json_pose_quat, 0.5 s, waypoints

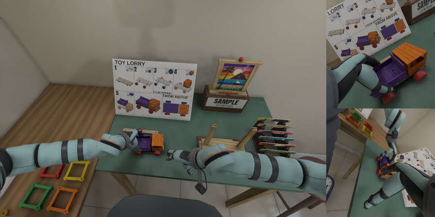R 291 -31 102, 0 0 -100, 50 87 0, 81, tips 13 -10 103, 18 89 104, 3 90 105. L 399 145 45, 2 -34 -94, -100 -5 0, 54, tips 13 -5 104, 17 -72 105, 3 -72 105. Base. Head 6 49. Camera 85 8 685, 63 7 -77, 10 -100 0
{"right": {"position": [0.291, -0.031, 0.102], "rotation": [0.000, -0.258, -0.966, -0.002], "gripper": 0.081, "thumb": [0.013, -0.010, 0.103], "index": [0.018, 0.089, 0.104], "middle": [0.003, 0.090, 0.105]}, "left": {"position": [0.399, 0.145, 0.045], "rotation": [0.120, 0.715, -0.677, 0.128], "gripper": 0.054, "thumb": [0.013, -0.005, 0.104], "index": [0.017, -0.072, 0.105], "middle": [0.003, -0.072, 0.105]}, "base": [0.000, 0.000, 0.000], "head": [0.099, 0.849]}

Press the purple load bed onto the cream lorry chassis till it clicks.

{"right": {"rotation": [0.001, -0.258, -0.966, -0.002], "middle": [0.003, 0.089, 0.105]}, "left": {"position": [0.399, 0.145, 0.041], "gripper": 0.039, "thumb": [0.014, -0.023, 0.103], "index": [0.018, -0.061, 0.105], "middle": [0.003, -0.067, 0.105]}, "head": [0.101, 0.849]}
